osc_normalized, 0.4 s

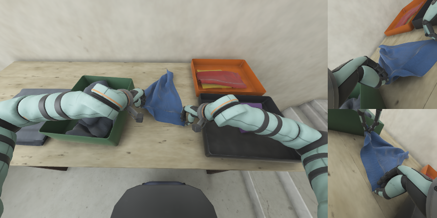R 437 -91 815, -14 17 -98, 92 38 -6, 9, tips 13 29 104, 18 50 106, 3 50 105. L 487 92 871, 14 -5 -99, -95 28 -15, 0, tips 13 -35 103, 17 -47 105, 3 -47 104. Base. Head 0 40. Camera 213 0 1238, 57 0 -82, 0 -100 0

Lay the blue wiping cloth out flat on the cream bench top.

[-0.019, -0.007, -0.001, 0.000, 0.000, 0.000, 0.76, 0.000, 0.000, 0.000, 0.000, 0.000, 0.000, 0.008, 0.000, 0.002, -0.026, -0.004, -0.001, 0.000, 0.000, 0.000, 1.00, 0.000, 0.000, 0.000, 0.000, 0.000, 0.000, 0.000, 0.000, 0.000, 0.000, 0.000, 0.000, 0.000, 0.000]
